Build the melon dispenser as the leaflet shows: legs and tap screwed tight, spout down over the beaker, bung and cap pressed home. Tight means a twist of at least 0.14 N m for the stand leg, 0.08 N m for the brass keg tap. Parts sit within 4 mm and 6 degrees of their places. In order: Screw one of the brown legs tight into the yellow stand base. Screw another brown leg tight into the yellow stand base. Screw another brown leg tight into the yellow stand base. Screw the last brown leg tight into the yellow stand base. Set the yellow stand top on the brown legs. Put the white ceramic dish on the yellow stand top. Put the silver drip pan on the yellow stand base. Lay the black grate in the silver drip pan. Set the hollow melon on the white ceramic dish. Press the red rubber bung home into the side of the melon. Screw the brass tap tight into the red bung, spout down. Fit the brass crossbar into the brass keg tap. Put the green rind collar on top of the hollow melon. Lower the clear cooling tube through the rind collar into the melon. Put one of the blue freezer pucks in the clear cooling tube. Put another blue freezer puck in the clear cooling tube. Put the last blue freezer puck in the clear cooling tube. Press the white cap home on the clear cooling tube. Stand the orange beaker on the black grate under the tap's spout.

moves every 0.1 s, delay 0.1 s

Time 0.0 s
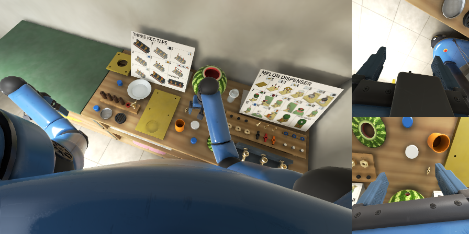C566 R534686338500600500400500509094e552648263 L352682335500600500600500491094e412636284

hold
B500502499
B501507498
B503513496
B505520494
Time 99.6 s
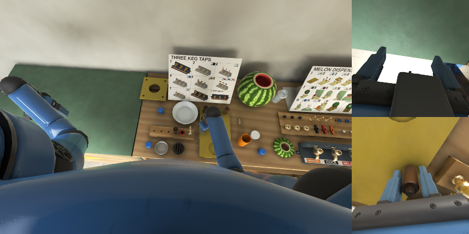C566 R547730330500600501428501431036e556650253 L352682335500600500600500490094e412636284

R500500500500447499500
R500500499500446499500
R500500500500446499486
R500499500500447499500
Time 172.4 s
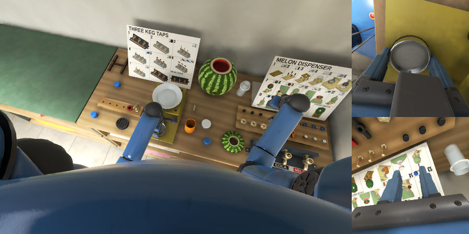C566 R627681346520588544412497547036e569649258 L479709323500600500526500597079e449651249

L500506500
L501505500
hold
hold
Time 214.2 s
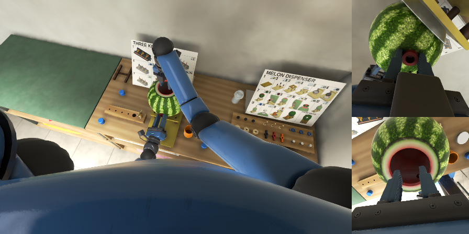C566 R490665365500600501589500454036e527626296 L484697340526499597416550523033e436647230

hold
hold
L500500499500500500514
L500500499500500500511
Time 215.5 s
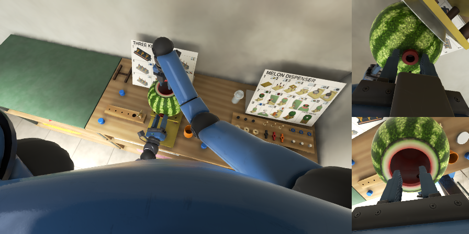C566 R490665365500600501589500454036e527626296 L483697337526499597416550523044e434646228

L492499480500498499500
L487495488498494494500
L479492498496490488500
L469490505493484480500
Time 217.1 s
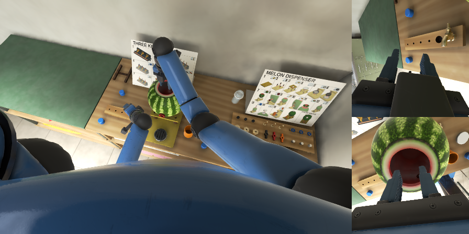C566 R490665365500600501589501454036e527626297 L439693348455574550563566458045e448651243

L513520511479481467500
L514521508477484470500
L513521505478486475500
L509519503484490484500
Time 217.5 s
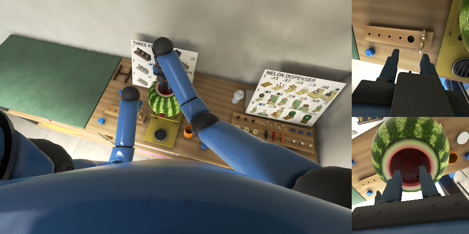C566 R490665365500600501589501454036e527626297 L444702352488599513593515467045e450650267

L504516501491494492500
L502509499
L501502499500500499500
hold
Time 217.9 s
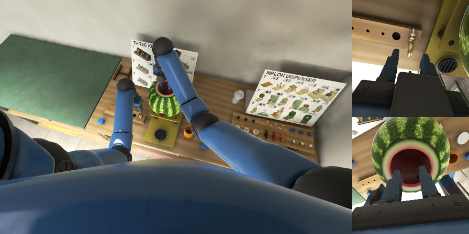C566 R491665365500600501589500454036e528626296 L446707352499600500597501474045e449649272

hold
L500511501
L500522501
L500527500500499500500
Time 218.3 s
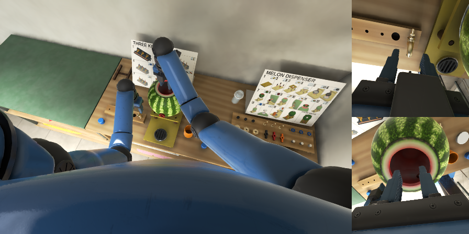C566 R490665365500600501589501454036e527626297 L446711353500600500596500474045e449649273

L500526500
L500521500
L500514500
L500507499
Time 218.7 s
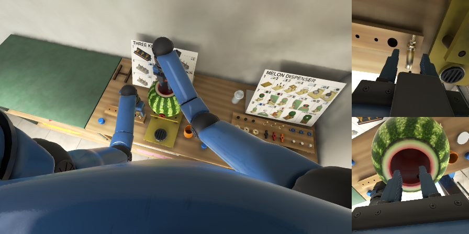C566 R490665365500600501589500454036e528626297 L446722352500600500597500474045e449648274

hold
hold
L500499500500500500465
hold
hold
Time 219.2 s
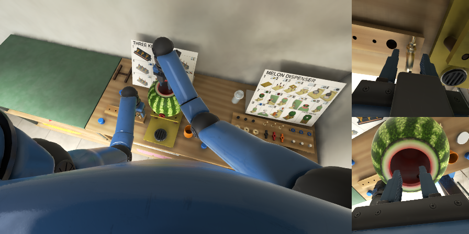C566 R490665365500600501589500454036e527626297 L446723352500600500597500474045e449648274

hold
hold
hold
hold
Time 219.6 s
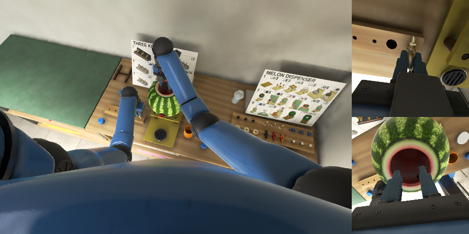C566 R490665365500600501589500454036e527626297 L446723352500600500597500474015e449648274

L500500500500500500494
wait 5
L500492500
L500483500
L500477500
L500475499501500501500
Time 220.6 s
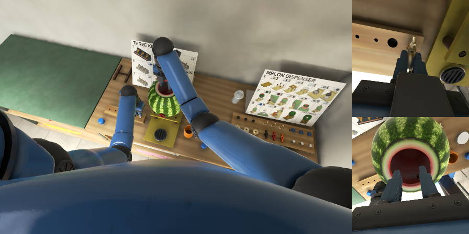C566 R490665365500600501589500454036e528626296 L446718352500600500597500474015e449649273

L496477497503497505500
L492481494505493511500
L487483490510491519500
L484483486515490525500
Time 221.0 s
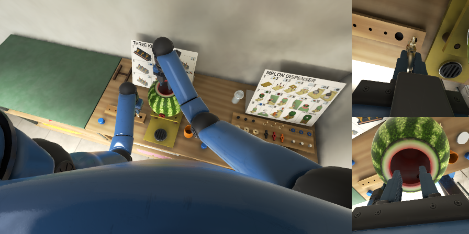C566 R490665365500600501589500454036e528626296 L444708351487599506597514482015e450650265

L486484483519490525500
L491486482523492523500
L500492480528495520500
L508497476531499515500
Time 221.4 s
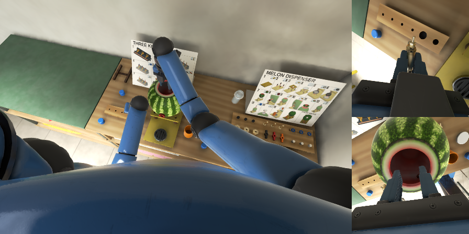C566 R490665365500600501589500454036e527626297 L439702343451581531586550506015e448651244

L515497473532506510500
L520495471531512506500
L523490472530518502500
L525486474529523499500
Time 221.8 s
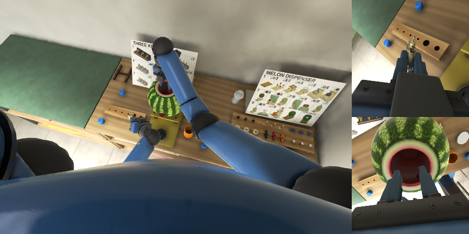C566 R490665365500600501589500454036e527626297 L446700331448550569581554522015e430645227

L529486477527525494500
L533488480525526490500
L535492482522527486500
L537496482518528482500
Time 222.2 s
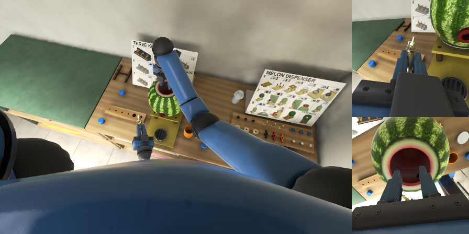C566 R491665365500600501589500454036e528626297 L460694321485518597592538507015e411639230

L536499483512525479500
L532500486507521478500
L523500492502514482500
L513500498500507487500
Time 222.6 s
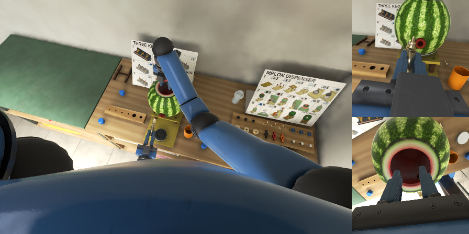C566 R491665365500600501589500454036e528626296 L473693314520502598597512480015e407638234

L506500500500503493500
hold
hold
hold
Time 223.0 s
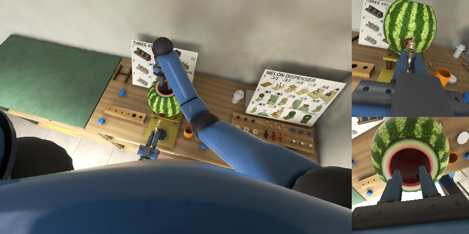C566 R490665365500600501589500454036e527626297 L477693314527500596596500473015e409639232

hold
L501503504
L502507507500499500500
L502508509
L503508511
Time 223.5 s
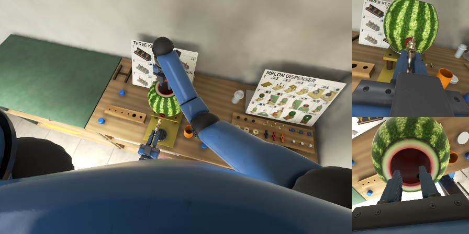C566 R491665365500600501589500454036e528626297 L477696316526499596596500474015e414640229

L503505511
L503500509
L501499505
hold
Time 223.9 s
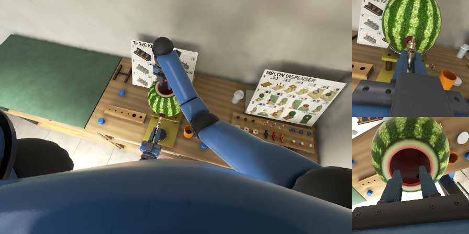C566 R490665365500600501589500454036e527626297 L478697320526500597597500474015e420642225

hold
hold
L500500500
L501500502
L502500505
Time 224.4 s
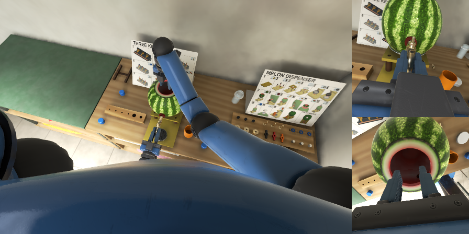C566 R490665365500600501589500454036e528626297 L478697321526500597597500474015e420642225

L502500508
L503500511
L503499511
L503499510
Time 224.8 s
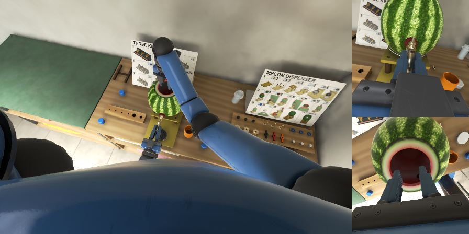C566 R490665365500600501589500454036e528626297 L479697324526500597597500474015e425643224

L502499507
hold
hold
hold
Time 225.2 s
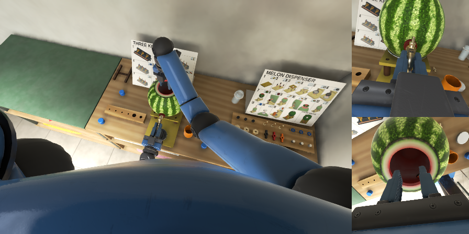C566 R490665365500600501589501454036e527626297 L480697327526500596596500474015e427644225

L500500501506500521500
L500500500511500542500
L500500500513499549500
L500500500514500549500
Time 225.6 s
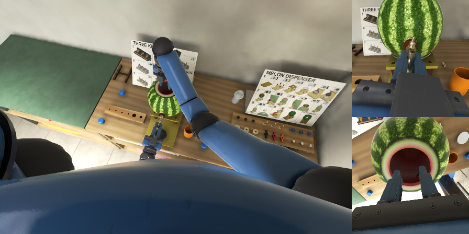C566 R490665365500600501589501454036e527626297 L480697327526500596591532475015e427644224

L499500500513500549500
L500500500513499549500
L500500500513499549500
L499500501513500549500
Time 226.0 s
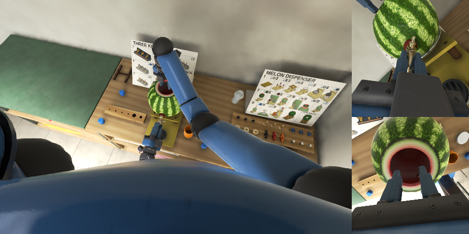C566 R490665365500600501589501454036e527626297 L480697327526500596543590489015e427644224

L499500501513500549500
L500500500513500549500
L500500500514500549500
L500500500514500549500
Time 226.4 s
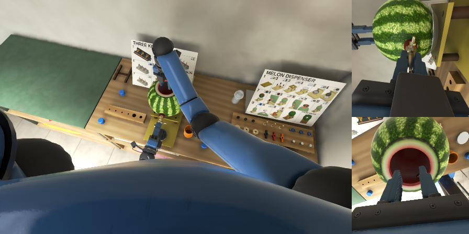C566 R490665365500600501589501454036e527626297 L480697327527500596460591511015e428644224

L500499500513499549500
L500499500513499549500
L500500500514500549500
L500500500513500546540
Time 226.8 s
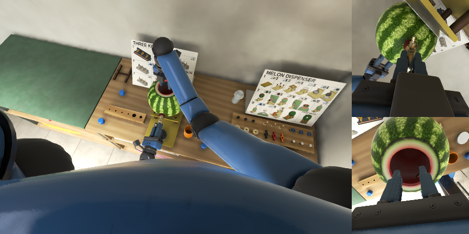C566 R490665365500600501589500454036e528626297 L480697327526500596410535524015e427644224

L500500500507500528540
L500500500502500510540
L500500500501500502540
L500499500500500500532
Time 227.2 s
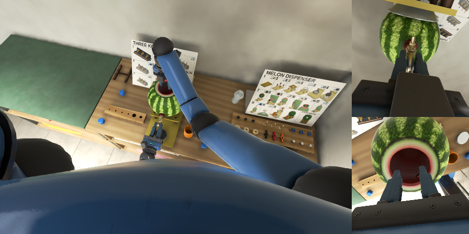C566 R490665365500600501589501454036e527626297 L480697327526501596404500526026e427644224

hold
hold
hold
L500500500499500496500
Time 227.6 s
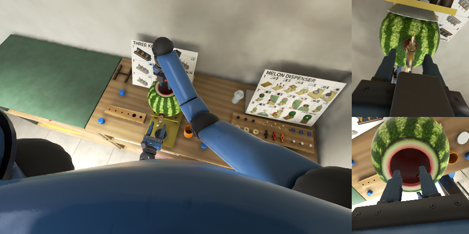C566 R490665365500600501589500454036e527626297 L480697327526501596404500526055e427643224

L500501500495500479500
L500501500490500460500
L500500500487500452500
L500499500487500451500
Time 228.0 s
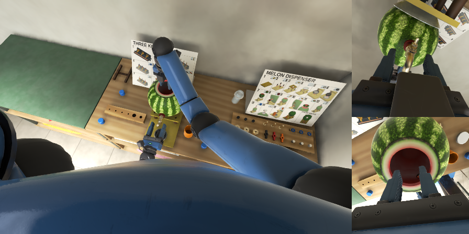C566 R490665365500600501589500454036e527626297 L480697327526500596412541524058e428644224

L500499499487500451500
L500500500486500451500
L500500500486500451500
L500500500487500451500
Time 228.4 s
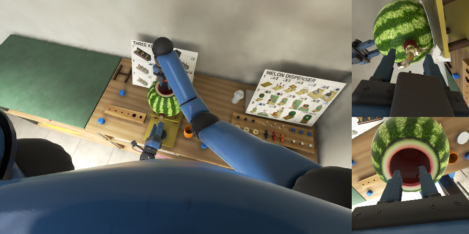C566 R490665365500600501589500454036e527626297 L480697327526500597466594509058e427644224

L500500500487500451500
L500499500487500451500
L500499500487500451500
L500500499487500451500
